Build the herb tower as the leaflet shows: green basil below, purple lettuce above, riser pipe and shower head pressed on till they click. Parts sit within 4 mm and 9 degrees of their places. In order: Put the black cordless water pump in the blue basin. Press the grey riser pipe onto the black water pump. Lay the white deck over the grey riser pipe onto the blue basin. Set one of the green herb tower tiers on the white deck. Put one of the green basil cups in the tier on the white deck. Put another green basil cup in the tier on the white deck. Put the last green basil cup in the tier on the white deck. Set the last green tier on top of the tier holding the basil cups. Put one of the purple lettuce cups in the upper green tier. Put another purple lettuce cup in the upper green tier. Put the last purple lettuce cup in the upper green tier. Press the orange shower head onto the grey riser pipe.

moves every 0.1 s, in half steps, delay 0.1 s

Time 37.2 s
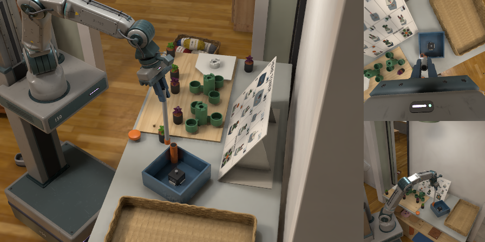C543 R479768556524595481441499419015e384697600

R526552428500504497500
R516546453
R507534473500502500500
R501516491
R500504500
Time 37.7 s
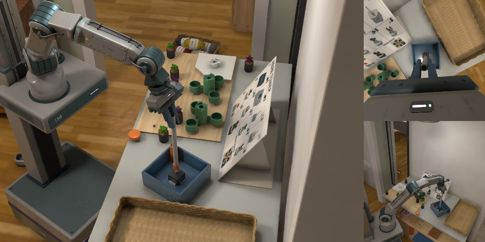C543 R485779539524595481439499421015e392707588

hold
hold
hold
R502508501498500499500
R502516501497500500500
R502518501
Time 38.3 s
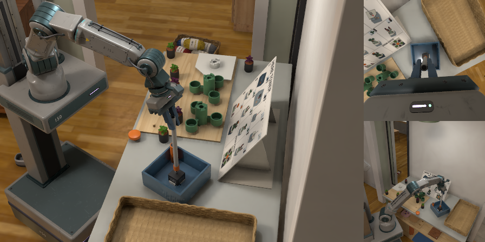C543 R485781539524595480438499421015e393707588

R502518501e500506490
R500520500
R498520499
R500516500
R500516500
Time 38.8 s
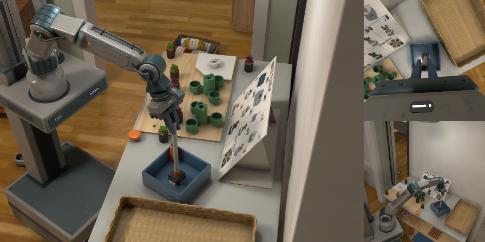C543 R485785539524595479439498421015e393708586

R501518498
R501516498
R501512498
R501506498
R500500500
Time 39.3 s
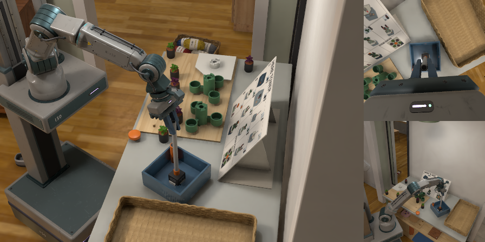C543 R485786539524595479438498421015e393708586

R500496500
R500494500
hold
hold
hold
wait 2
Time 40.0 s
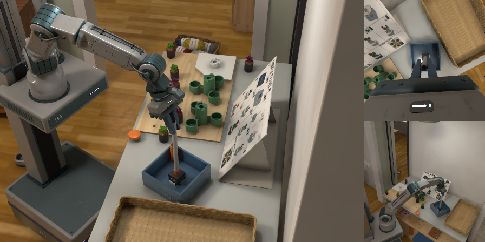C543 R485785539524595479438498421015e393708587

hold
R498498499
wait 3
R502502501
R502506501
hold
hold
R500500500500500500525
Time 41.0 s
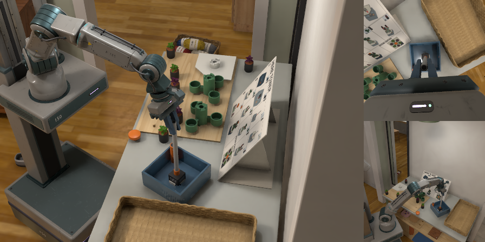C543 R485786539524595479438498421015e393708587

hold
hold
hold
R499498502
R495486504
R491470506
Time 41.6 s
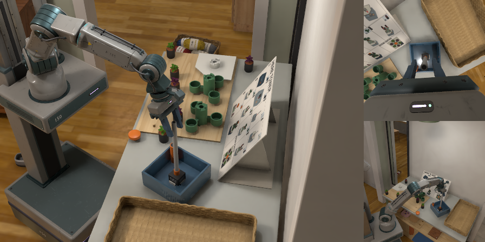C543 R485785539524595479438498421040e393708587

R486454512
R483446520
R485456529
R491476538500500500532
R499498558
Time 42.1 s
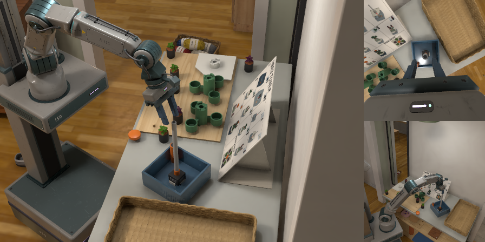C543 R482774543524595479438498421040e389703592

R505512579500498500500
R511522596500494500500
R516530599498488499500
R520534600498482496500e502488526
R524534602497476493500e502492521
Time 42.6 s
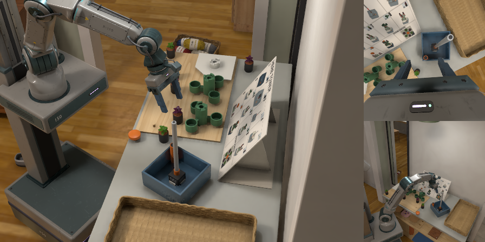C543 R484778564525595480442498419072e388697602

R525534600497474493500e506494519
R526534602497472493500e512498518
R528536603497470493500e517500514
R529536601497468493500
R532534601499468492500
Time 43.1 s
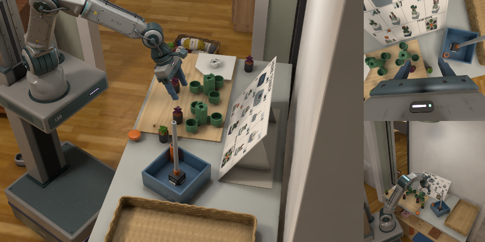C543 R491787592535592484463498407072e390696607

R531534602499468492500
R529534601499466492500
R529534601500466490500
R532532601501466491500
R531532602501466491500e543522501
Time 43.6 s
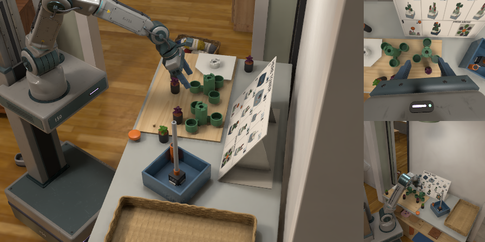C543 R500797619546589495493498400072e399698610

R531532602502464490500
R531532602502464490500
R531532602502466490500
R531534602504468491500
R531532602503468492500
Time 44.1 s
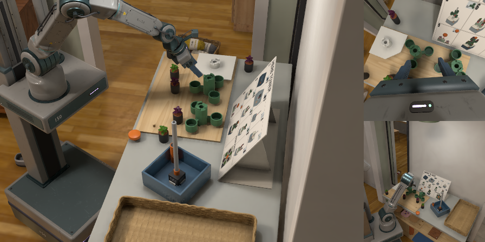C543 R509806646552585512526499403072e411705612

R530534599503468492500
R530536599506468492500
R529538598506470492500
R527540597505470493500
R526544596505472493500e560570508
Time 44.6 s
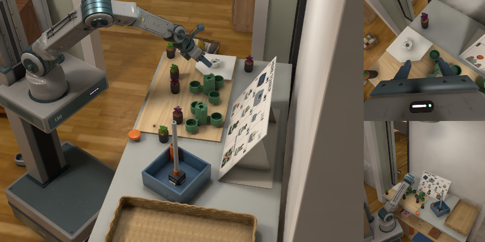C543 R517816673551580531553499415072e427717616

R525550583505476493500
R519552570505480493500
R510542551505486496500
R507530529503490500500
R504514512
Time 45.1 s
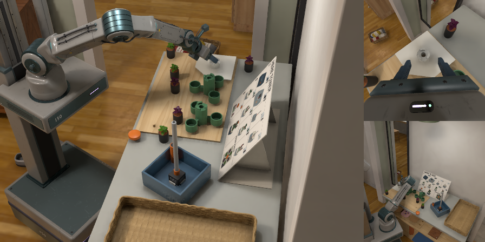C543 R522829695546577544569499428072e441734620

hold
hold
hold
hold
hold
R505512503500500497500
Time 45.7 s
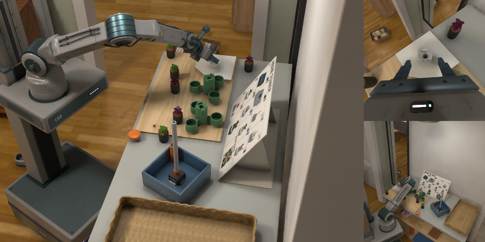C543 R523831696545577545571500430072e442737619

R513526509
R522540520
R528548522500502500500
R524542522
R517526517
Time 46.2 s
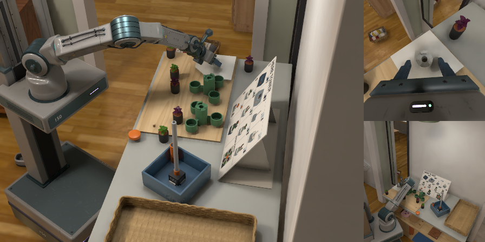C543 R527839700546576545571499430072e446743625

R510512507
hold
hold
R499498502500500500466
hold
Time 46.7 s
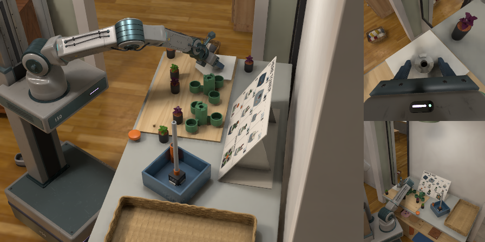C543 R530843702546576545571498429072e448747627

hold
hold
R500496497
R498484499
R500470500
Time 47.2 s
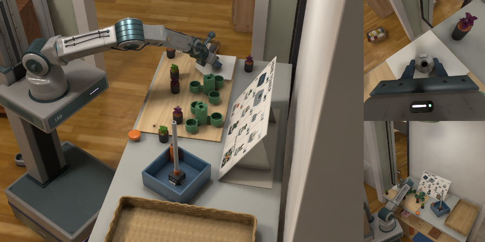C543 R529843702546577545571499429047e448747627

R500464500
R498466499
R498476499
hold
hold
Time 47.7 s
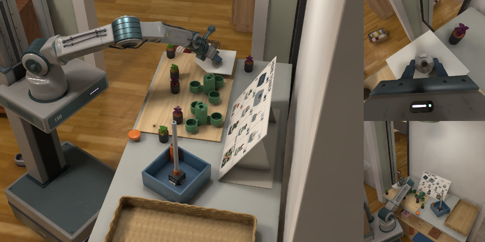C543 R529835702546577545571499429047e446743625

R500500500
hold
hold
R503482500501504498500
R504464498500508500500
R501438484500514500500
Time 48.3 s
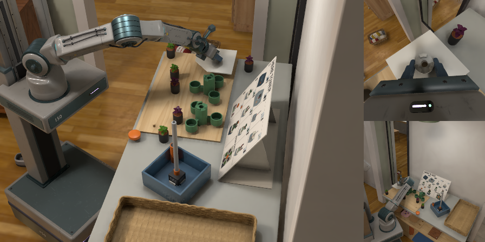C543 R530833702548576544569499428047e446742626

R499422463500522500500e462428502
R494414439500526500500e450414499
R486420422500530500500e440410499
R482426414500532500500
R478434409500532500500
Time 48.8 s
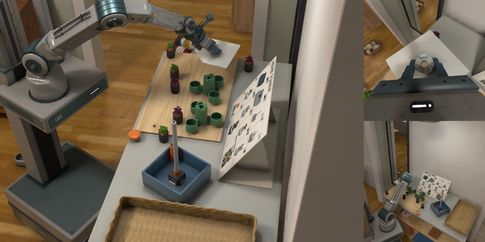C543 R529813688557576532551499414047e435723627

R476438405500534500500
R474442401499536502500
R471442402499538502500
R471446399500538500500
R471448399500538500500
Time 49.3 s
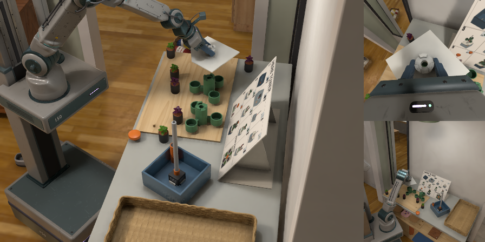C543 R522796662564576512520499402047e416704629

R471452399500538500500
R469454398499540502500e447470502
R467456397499540502500e451474500
R467456397500540500500e456478501
R467458397500538500500
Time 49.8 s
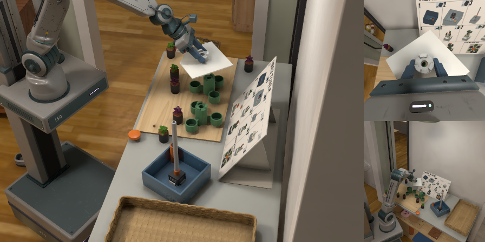C543 R513783634564576488483499401048e401694630

R467460397500538500500
R466462395498540499500
R464464394498540499500
R464466394500538500500
R464466392500538500500
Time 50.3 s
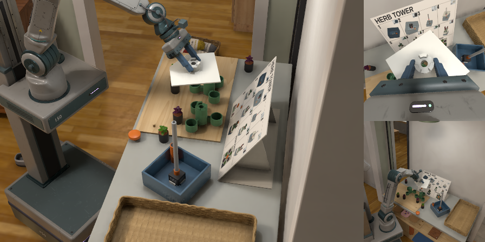C543 R504773606556575466449499414048e391690631

R465468390500538500500
R465472390499538502500
R465476390500538500500
R464480387500536500500
R467482387500534500500
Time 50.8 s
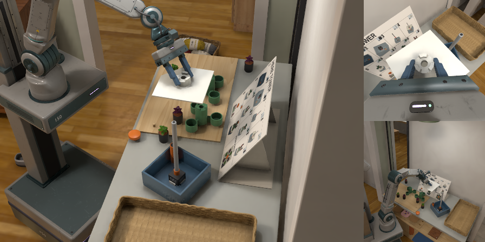C543 R494765576541576449422499437048e389690628

R470490386498534499500
R473496388498532499500
R478504392500528500500
R484512401500524500500
R491514425500518500500e525522464
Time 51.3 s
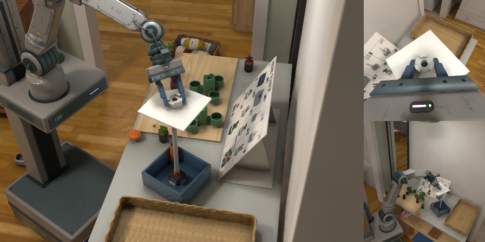C543 R486764547524576439408499462048e395693620

R494510452498512499500e517516473
R496504478
hold
hold
hold
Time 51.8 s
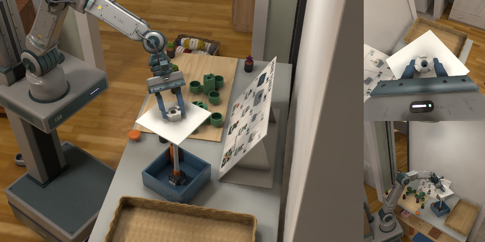C543 R485766538520575437405499469047e399697615

R500500500
hold
R500502500
hold
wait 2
R500506500499502502500
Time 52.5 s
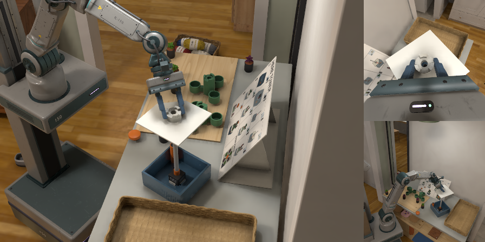C543 R485767538520575437405499469047e399697615

R500514500498502503500
R500518500
R499518502
R499518502
R500518500
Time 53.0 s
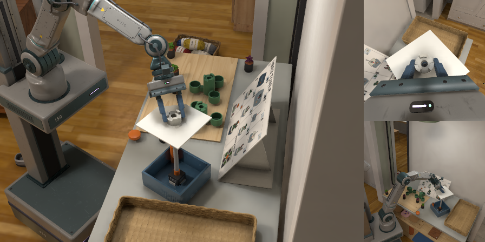C543 R485771538518575436405497469047e400698615

R500518500
R500518500
R500520500
R500524500
R499538502
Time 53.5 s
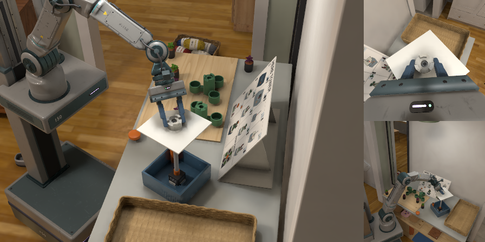C543 R485777538518575436405497469047e402699614

R499556502
R500572500
R498582499
R499584502
R498586503
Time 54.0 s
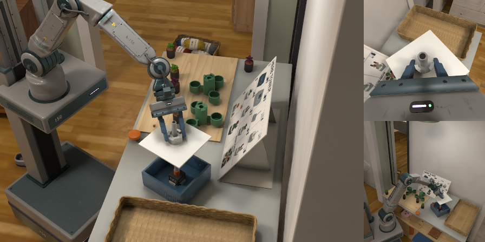C543 R485794538518575436405497469047e408703613

R499584502
R499582502e541534494
R499566502e533530494
R499550502e527524500
R499536502e523518502
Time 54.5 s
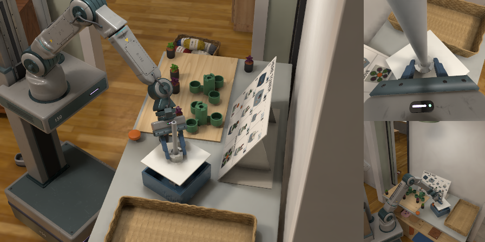C543 R485815538519574436405497469047e419711612

R499532502e520516502
R500530500e518516503
R500528500e518518503
R500526500e515516503
R499524502e515514503
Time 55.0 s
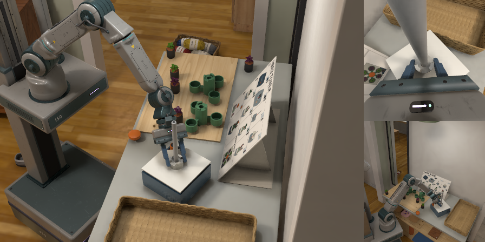C543 R485823538519574436405497469047e425716613

R499514502e508508503
R499506502502500501500e503502500
hold
hold
R499506502502500501517
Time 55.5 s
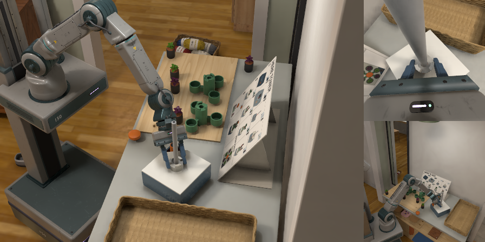C543 R485825538519574435405498469048e427717614

hold
hold
hold
R499496502
R496486509
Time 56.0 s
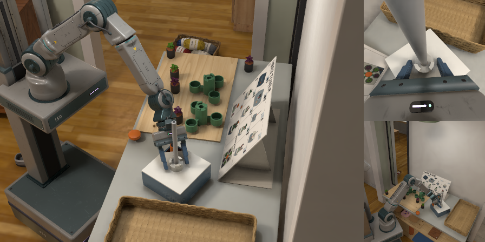C543 R485826538519574436405497469065e427718614

R493474520
R492462536500498500500
R494454550500496500508
R503456566500488500500
R511464581500480500500
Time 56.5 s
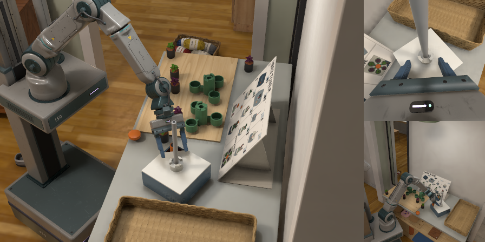C543 R484817547521574436406498467073e422711618

R517472597500474500500
R518478610500470500500
R517488615502468501500
R517496615502466501500
R520500614500464500500
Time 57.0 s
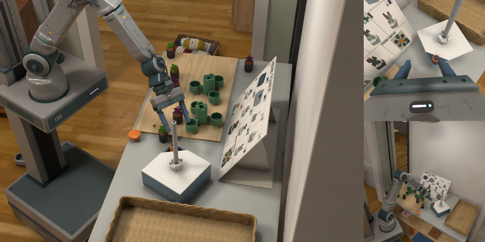C543 R489811575536575444418498443073e414702630

R522502615500464500500
R525506615502466501500
R527510612502468501500
R535520603500470500500
R538528588500474500500
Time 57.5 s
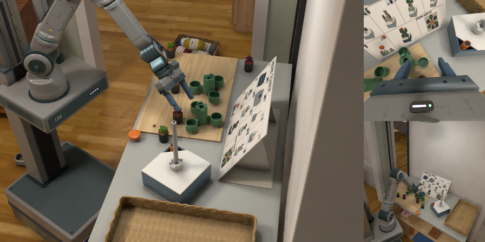C543 R496813605552575459440498420073e411699639

R532530562503482500500
R521524537501490498500
R510514514500494500500
R504504505
hold
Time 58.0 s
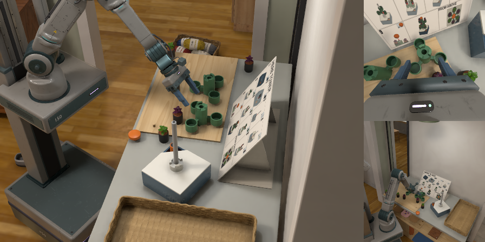C543 R502819617556575465450498413073e417703640

hold
hold
R506506495
R514516490
R525530486
R531538480501500498500
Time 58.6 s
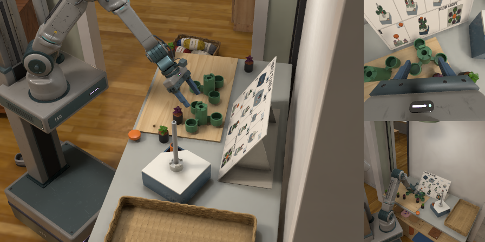C543 R504820616556575466450498413073e419705640

R532540479
R527536482
R521528488
R516518491
R508510496
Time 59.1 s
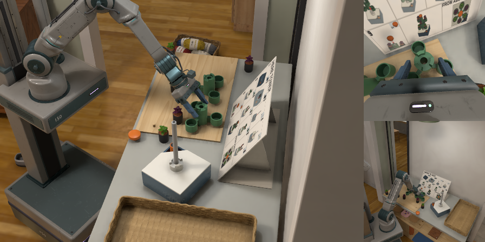C543 R511830612557575466450498413073e428713635

hold
hold
R498498499500500500466
hold
R500500500
hold
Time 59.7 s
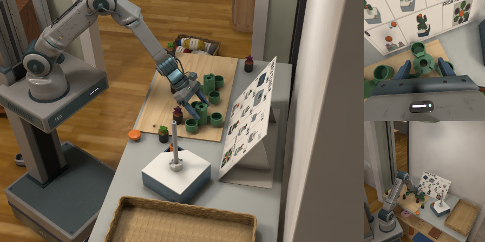C543 R512831611557575466450498413073e429714634

hold
hold
R500498500
R500490500
R500478500500500500490e489488516
R497464500e480480525
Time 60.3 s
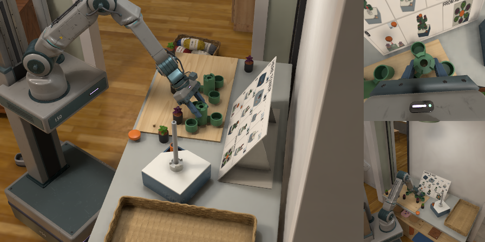C543 R512831611557575466450498413046e428714634

R499454502
R500458500
R501472498
R500486500
hold
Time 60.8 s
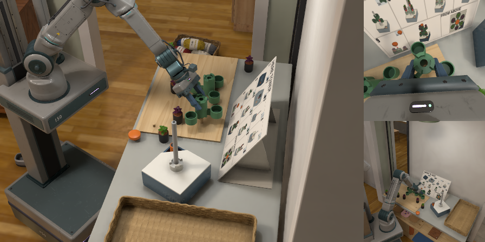C543 R512821611557575466450498413046e423709640

hold
hold
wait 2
R496486499
R490468498
R481442492
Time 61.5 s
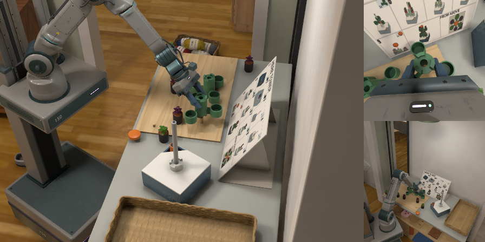C543 R512819611557575466450498413046e422708640

R474424482
R469416468
R466414451
R466416440498498499500
R467420433
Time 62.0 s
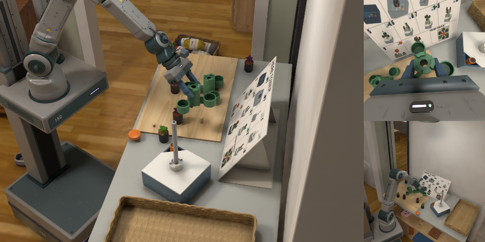C543 R504799603556575466450498413046e407697637

R467424428500498500500
R470428425500498500500
R469432422500496500500
R470434421
R473434417498498499500
